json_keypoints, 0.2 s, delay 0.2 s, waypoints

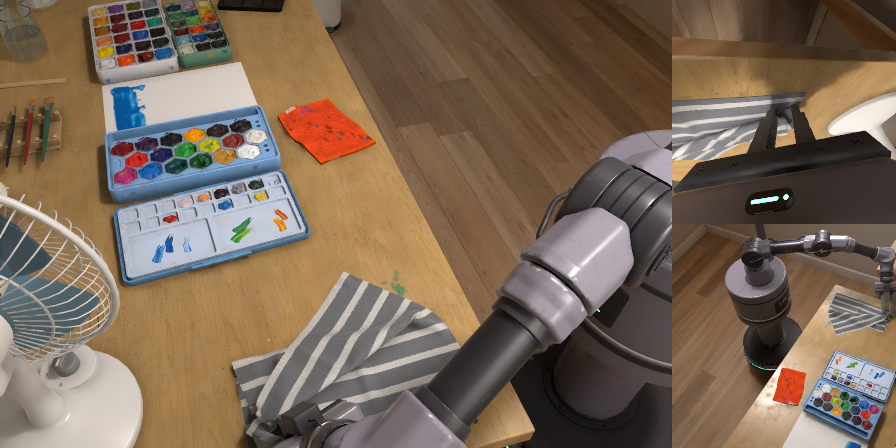R 697 133 774, 32 -56 -76, 92 38 11, 24. Camera 704 442 1480, -18 -65 -74, -96 27 0
{"arm": {"points": [658.5, 200.7, 865.1, 676.6, 124.9, 771.2, 717.2, 141.6, 776.0]}}

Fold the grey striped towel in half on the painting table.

{"arm": {"points": [654.0, 192.2, 907.5, 659.3, 122.1, 807.7, 702.2, 130.3, 814.0]}}
